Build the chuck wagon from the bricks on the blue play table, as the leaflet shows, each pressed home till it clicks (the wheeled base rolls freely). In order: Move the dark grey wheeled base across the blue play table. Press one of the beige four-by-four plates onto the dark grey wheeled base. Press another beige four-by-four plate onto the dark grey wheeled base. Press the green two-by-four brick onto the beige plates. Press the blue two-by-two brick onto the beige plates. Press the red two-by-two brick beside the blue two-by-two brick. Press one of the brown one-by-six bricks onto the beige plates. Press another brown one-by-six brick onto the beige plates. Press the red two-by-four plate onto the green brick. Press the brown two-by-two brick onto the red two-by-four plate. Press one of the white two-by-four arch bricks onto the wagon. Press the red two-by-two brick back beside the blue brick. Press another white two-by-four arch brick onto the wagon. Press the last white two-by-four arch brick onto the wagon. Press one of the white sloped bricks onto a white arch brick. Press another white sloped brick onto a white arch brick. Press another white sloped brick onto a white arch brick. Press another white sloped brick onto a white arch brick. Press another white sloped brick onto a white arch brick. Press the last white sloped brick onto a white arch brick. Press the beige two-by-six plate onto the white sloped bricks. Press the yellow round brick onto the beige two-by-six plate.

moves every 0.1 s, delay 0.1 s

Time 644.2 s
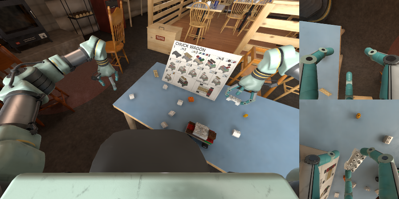C552 R624610339500600499433500426064t500464645i538518646m463518646e639554270 L438613371499600500400499492087t500552646i545474646m455474646e399558311 E500552

R463499485500476501500
R463499484500476500500
R464499484500475500500
R464499485500475500500
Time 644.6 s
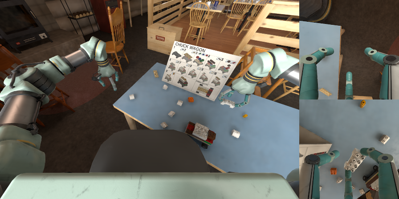C552 R612612335500600499455499411064t500464645i538518646m463518646e639555270 L438615371499600500400499491087t500552646i545474646m455474646e400560311 E500552

R464499486500475500500
R464498486499475501500
R463498485499476501500
R463498485499476501500
